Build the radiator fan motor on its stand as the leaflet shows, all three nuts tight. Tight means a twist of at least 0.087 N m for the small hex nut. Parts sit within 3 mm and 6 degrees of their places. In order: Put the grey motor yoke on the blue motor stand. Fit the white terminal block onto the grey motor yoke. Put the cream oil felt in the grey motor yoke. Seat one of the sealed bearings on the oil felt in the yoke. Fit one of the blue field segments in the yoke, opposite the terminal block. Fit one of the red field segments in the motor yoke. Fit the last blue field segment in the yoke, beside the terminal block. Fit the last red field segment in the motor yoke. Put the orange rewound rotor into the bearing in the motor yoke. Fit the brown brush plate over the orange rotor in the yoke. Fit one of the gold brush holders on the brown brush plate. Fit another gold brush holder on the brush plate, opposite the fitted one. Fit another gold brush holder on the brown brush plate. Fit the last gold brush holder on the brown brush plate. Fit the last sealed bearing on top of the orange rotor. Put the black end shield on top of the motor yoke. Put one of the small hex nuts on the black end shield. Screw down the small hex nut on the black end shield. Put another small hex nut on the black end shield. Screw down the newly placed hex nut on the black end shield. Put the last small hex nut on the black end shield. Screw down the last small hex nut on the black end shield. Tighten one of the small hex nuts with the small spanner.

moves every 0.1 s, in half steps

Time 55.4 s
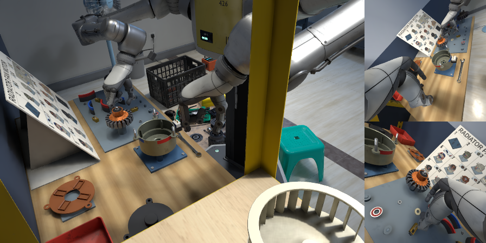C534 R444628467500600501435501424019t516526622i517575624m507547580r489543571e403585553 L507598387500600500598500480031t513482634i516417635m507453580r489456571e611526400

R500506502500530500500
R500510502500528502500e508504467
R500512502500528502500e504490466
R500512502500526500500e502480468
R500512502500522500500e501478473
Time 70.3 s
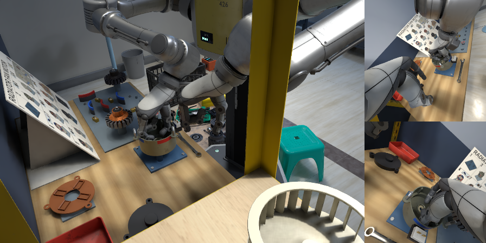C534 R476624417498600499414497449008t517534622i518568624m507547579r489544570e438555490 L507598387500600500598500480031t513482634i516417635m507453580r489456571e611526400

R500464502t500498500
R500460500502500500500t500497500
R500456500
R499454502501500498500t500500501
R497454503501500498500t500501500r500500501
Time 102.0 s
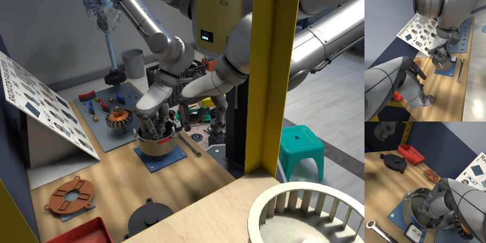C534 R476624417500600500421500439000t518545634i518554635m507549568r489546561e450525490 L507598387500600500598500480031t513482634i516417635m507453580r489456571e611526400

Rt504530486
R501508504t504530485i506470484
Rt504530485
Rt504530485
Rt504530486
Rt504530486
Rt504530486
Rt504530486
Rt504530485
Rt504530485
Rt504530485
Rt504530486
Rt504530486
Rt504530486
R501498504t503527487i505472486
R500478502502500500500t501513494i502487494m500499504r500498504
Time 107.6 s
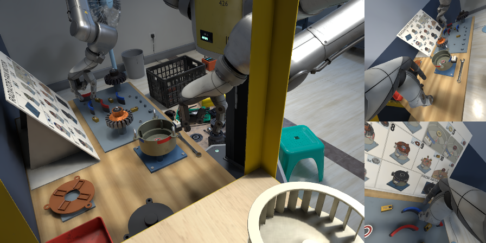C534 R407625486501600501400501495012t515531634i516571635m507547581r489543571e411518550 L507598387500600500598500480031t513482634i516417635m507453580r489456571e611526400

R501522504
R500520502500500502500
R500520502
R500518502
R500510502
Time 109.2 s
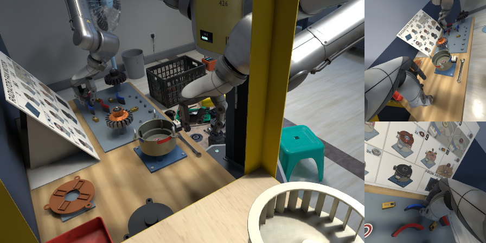C534 R407631485501600501400501495000t517540634i517560636m507547581r489543571e410523547 L507598387500600500598500480031t513482634i516417635m507453580r489456571e611526400

Rt500501500
Rt501506498i501493497m500500499r500500499
Rt501513495i502487494m500500496r500500497
Rt502518493i503484493
Rt502517493m500500496r500500497
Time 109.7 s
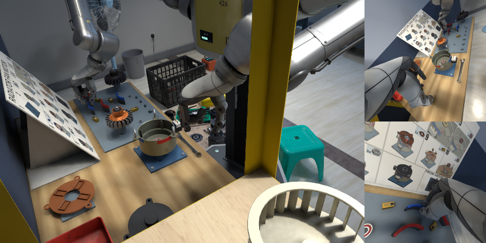C534 R407631485501600501400501495000t517542634i518558635m507547577r489543569e410523547 L507598387500600500598500480031t513482634i516417635m507453580r489456571e611526400

Rt501516494i502483493m500500497r500500497
R500490502t501515495m500500497r500500497
R500482502t501515495m500500497r500500497
R503476503t501515494m500500497r500501497
R503472503t502516494m500500497r500501497
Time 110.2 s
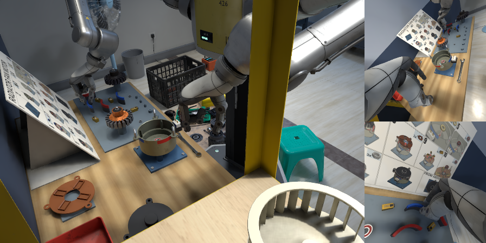C534 R407628485501600501400501495000t517542634i518558635m507548573r489544565e410521548 L507598387500600500598500480031t513482634i516417635m507453580r489456571e611526400

R500470502t501516494m500500497r500501497
R499472502t501516494m500500497
R499476504t501516494m500501497r500501498
R499480502t501516494
R499488502t501516494r500502499
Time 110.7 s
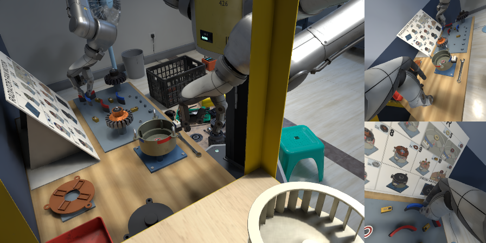C534 R407622485501600501400501495000t517542634i518558635m507548568r489545561e411517552 L507598387500600500598500480031t513482634i516417635m507453580r489456571e611526400

R500494502t501516494
Rt501516494
Rt501516494
R500498502t501516494
R507486496498498500500t501516494
R516474490t501516494
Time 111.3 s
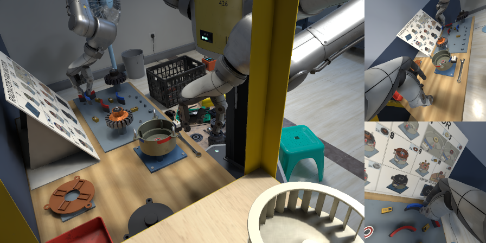C534 R407620485501600500400501495000t517542634i518558635m507549568r489547560e412516552 L507598387500600500598500480031t513482634i516417635m507453580r489456571e611526400

R523468484500498500500t501516494
R524464482t501516494e515478484
R524464482500496500500t501516494
R524464482t501516494
R524466480500498500500t501516494
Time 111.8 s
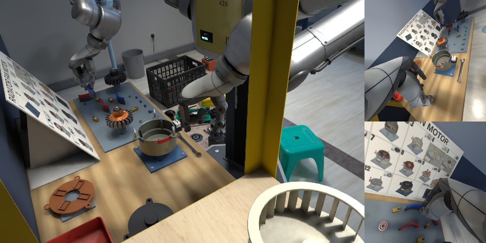C534 R414611479500600500400500492000t517543634i518558635m507549568r489547560e416511549 L507598387500600500598500480031t513482634i516417635m507453580r489456571e611526400

R527468477500496500500t501516494
R530472472t501516494
R532480471500498500500t501516494
R533486469498496500500t501516494
R535490467t501516494
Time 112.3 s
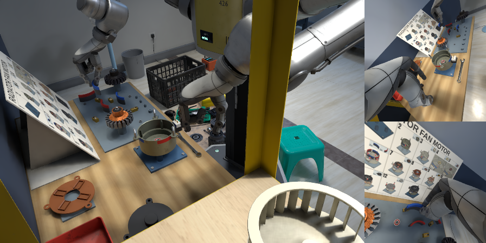C534 R422605471500600500401500489000t517543634i518558635m507549568r489547560e419507542 L507598387500600500598500480031t513482634i516417635m507453580r489456571e611526400

R536492464498498500500t501516494e521494451
R536492462497496503500t501516494
R537492460497496503500t501516494
R537494460497498503500t501516494
R537494458497498503500t501516494
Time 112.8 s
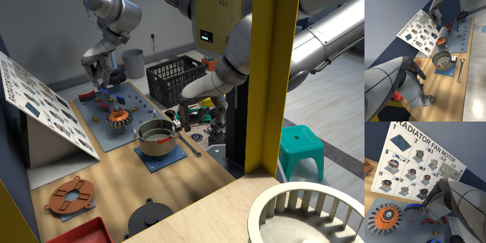C534 R432603460498600498401497487000t517543634i518558635m507549568r489547560e426506529 L507598387500600500598500480031t513482634i516417635m507453580r489456571e611526400

R538492455497496503500t501516494
R540494455497496503500t501515494
R540494455t501515494
R540494455497498503500t501516494
R542494452497496503500t501516494e537504451
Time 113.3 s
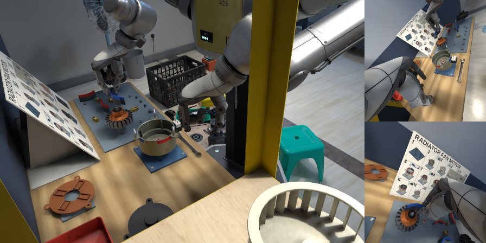C534 R443602446495600496401495485000t517542634i518558635m507549568r489547560e434507516 L507598387500600500598500480031t513482634i516417635m507453580r489456571e611526400

R542496452497496503500t501516494
R540496455t501516494
R537494458496498501500t501516494
R537494460495496503500t501516494
R535494460t501516494
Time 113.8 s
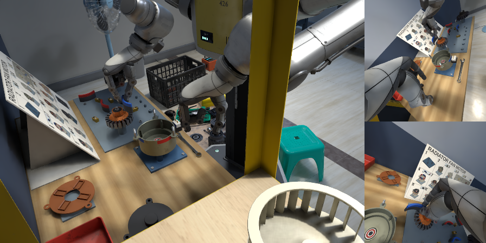C534 R454601433493600494402492482000t517542634i518558635m507549568r489547560e444509504 L507598387500600500598500480031t513482634i516417635m507453580r489456571e611526400

R535496460496498501500t501516494
R532498461496498501500t501516494
R529500460t501516494
R531504459498498500500t501516494
R530512464t501516494
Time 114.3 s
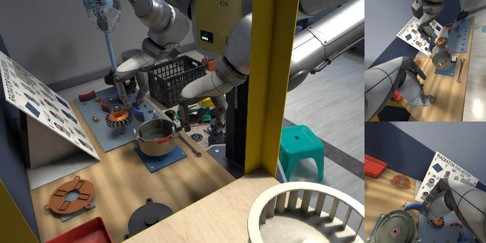C534 R463601421492599492402490481000t517542634i518558635m507549568r489547560e452513495 L507598387500600500598500480031t513482634i516417635m507453580r489456571e611526400

R520518474t501516494
R509520485t501516494
R499526494t501516494
R496530499t501516494
R497520503t501516494
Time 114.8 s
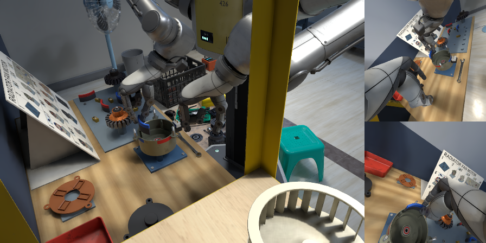C534 R465608416492599492402490480000t517542634i518558635m507549568r489547560e455518490 L507598387500600500598500480031t513482634i516417635m507453580r489456571e611526400

Rt501516494
Rt501516494
Rt501516494
Rt501516494
Rt501516494
Rt501516494
R498500500t501516494
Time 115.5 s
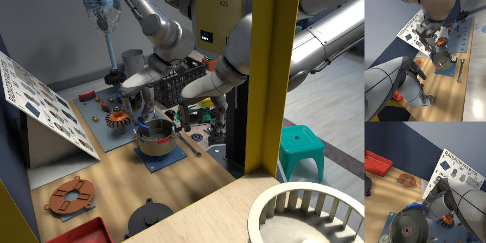C534 R465609416492599492402490480000t517542634i518558635m507549568r489547560e455519490 L507598387500600500598500480031t513482634i516417635m507453580r489456571e611526400

R498502499502500500500t501516494
R496504501502498500500t501516494
R496504501501498498500t501516494
R499502502t501516494
R499502502t501516494
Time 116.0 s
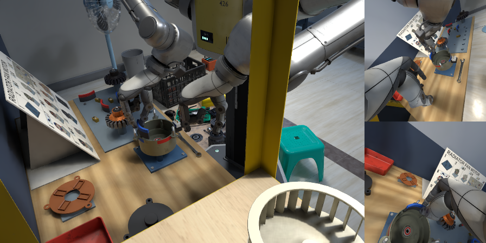C534 R464611415493600493403492479000t517542634i518558635m507549568r489547560e454520490 L507598387500600500598500480031t513482634i516417635m507453580r489456571e611526400

R499504502t501516494
R499506502t501516494
R500506502t501516494
R501504504t501516494
R501504504t501516494
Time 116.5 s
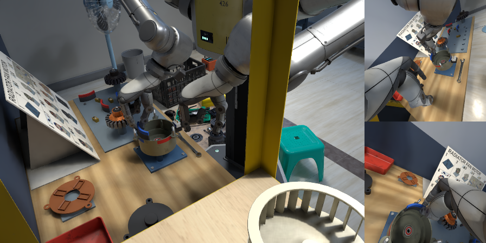C534 R464612415493600493403492479000t517542634i518558635m507549568r489547560e454521489 L507598387500600500598500480031t513482634i516417635m507453580r489456571e611526400

R499504504t501516494
R499504504t501516494
R501504504t501516494
R500504502t501516494
R500504502t501515494
